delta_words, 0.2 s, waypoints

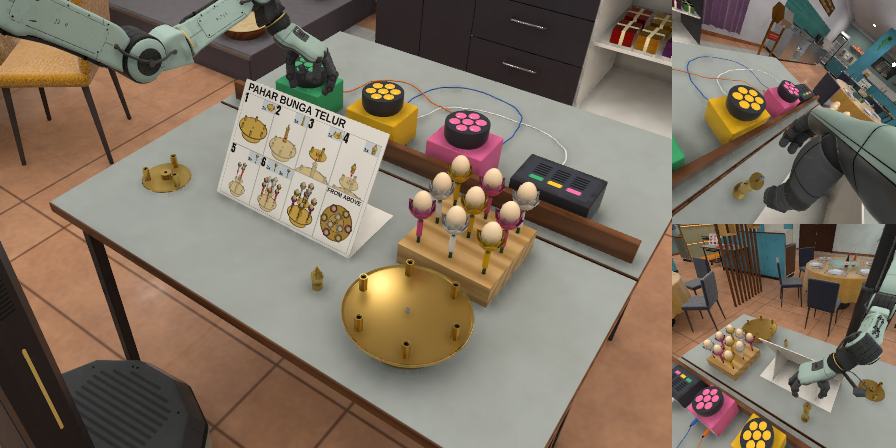R -67 834 1499, 0 100 0, 96 0 -28, 69, tips 20 12 149, 31 100 150, 8 100 150, -14 48 80. Base. Camera 1060, 0 66 75, 100 0 0

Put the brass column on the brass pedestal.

R left 2 down 19 close 9t500504500i500495500m500494500r500500500
